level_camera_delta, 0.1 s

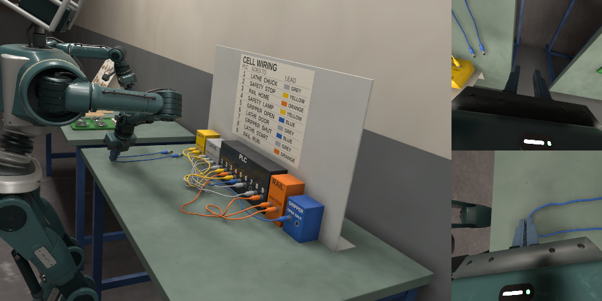R -378 548 1534, -34 87 35, 71 -1 70, 3. L -379 378 1828, 28 95 14, -47 1 88, 28. Base. Camera 572, 3 29 96, 99 -11 0

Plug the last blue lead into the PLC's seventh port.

R498500462499482500497 L500499500
